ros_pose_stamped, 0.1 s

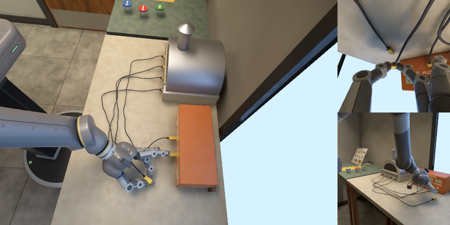R 664 -211 66, 67 -23 -71, 38 92 6, 9, tips 0 -18 176, 30 109 170, 0 14 178, -30 108 170. Camera 699 -285 738, 1 46 -89, 99 15 9
pose: {position: {x: 0.6638, y: -0.2109, z: 0.0660}, orientation: {x: 0.191, y: 0.905, z: -0.049, w: 0.378}}
gripper: {position: 0.0091}
thumb: {thumb_x: 0.0000, thumb_y: -0.0179, thumb_z: 0.1759}
index: {index_x: 0.0303, index_y: 0.1087, index_z: 0.1698}
middle: {middle_x: 0.0000, middle_y: 0.0144, middle_z: 0.1781}
ring: {ring_x: -0.0303, ring_y: 0.1079, ring_z: 0.1696}

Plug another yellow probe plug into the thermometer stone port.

pose: {position: {x: 0.6657, y: -0.2077, z: 0.0688}, orientation: {x: 0.153, y: 0.913, z: -0.027, w: 0.378}}
gripper: {position: 0.0000}
thumb: {thumb_x: 0.0000, thumb_y: -0.0089, thumb_z: 0.1729}
index: {index_x: 0.0303, index_y: 0.1079, index_z: 0.1699}
middle: {middle_x: 0.0000, middle_y: 0.0004, middle_z: 0.1731}
ring: {ring_x: -0.0303, ring_y: 0.0999, ring_z: 0.1746}
